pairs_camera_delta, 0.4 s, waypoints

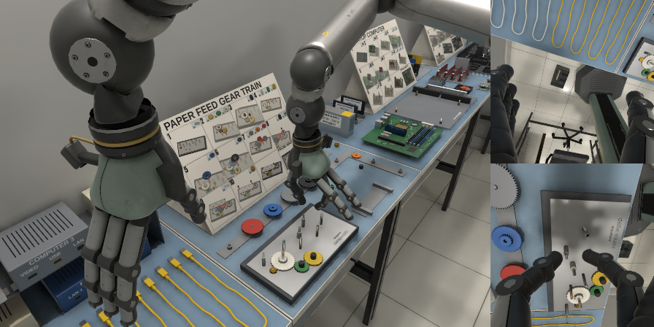R 150 87 822, 13 84 52, 80 21 -56, 23, tips 0 -21 145, 23 102 129, 0 20 147, -23 103 129. L -99 103 409, 5 83 55, 49 -50 71, 126, tips 0 76 145, 23 -74 147, 0 -74 147, -23 -74 147. Base. Camera 1426, -5 -83 -55

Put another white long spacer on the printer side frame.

R: position x=+75 y=-69 z=+96 rotation rx=+1.1 ry=+21.5 rz=+14.3 grip=+1 thumb thumb_x=+0 thumb_y=+0 thumb_z=+0 index index_x=+0 index_y=+0 index_z=+0 middle middle_x=+0 middle_y=+0 middle_z=+0 ring ring_x=+0 ring_y=+0 ring_z=+0 | L: position x=+0 y=+0 z=+0 rotation rx=-0.1 ry=+0.0 rz=+0.0 | base forward=+0 left=+0 turn_left=+0.0
